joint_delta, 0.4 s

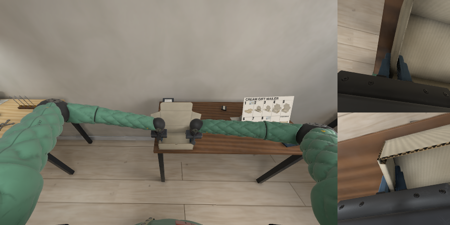R joints 65 47 -96 113 -124 73 73, 656 -179 30, 13 0 -99, 1 100 0, 9. L joints 77 34 -110 111 -121 69 85, 656 67 43, 15 1 -99, -1 -100 -2, 16. Torso joints 811. Base. Head 0 41. Camera 148 -2 777, 75 0 -67, 0 -100 0

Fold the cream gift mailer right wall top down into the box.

R499497501500500498501497 L495497496495498501497493 B500500500
